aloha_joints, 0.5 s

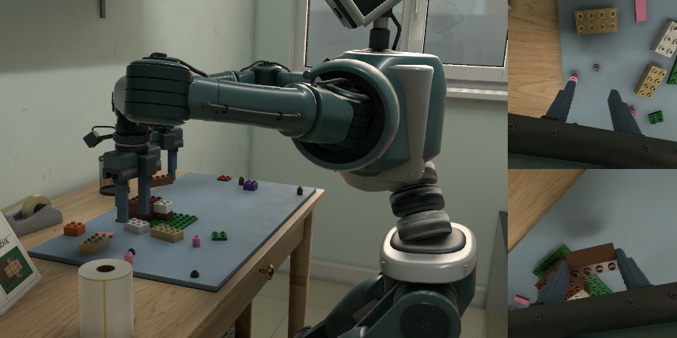R joints 90 17 -94 73 -88 87 -97, 537 -67 88, -1 0 -100, -46 -89 0, 63. L joints 105 53 -109 111 -84 80 -134, 430 229 102, 0 0 -100, -17 -98 0, 48. Torso joints 300. Base. Camera -134 1160 449, 32 -92 -23, -94 -34 4
[1.824, 0.921, -1.901, 1.933, -1.470, 1.397, -2.339, 0.43, 1.575, 0.301, -1.641, 1.270, -1.544, 1.510, -1.697, 0.57, 0.300, 0.000, 0.000, 0.000]

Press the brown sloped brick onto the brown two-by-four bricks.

[1.824, 0.921, -1.901, 1.933, -1.470, 1.397, -2.340, 0.43, 1.573, 0.100, -1.627, 1.093, -1.539, 1.524, -2.022, 0.48, 0.300, 0.000, 0.000, 0.000]
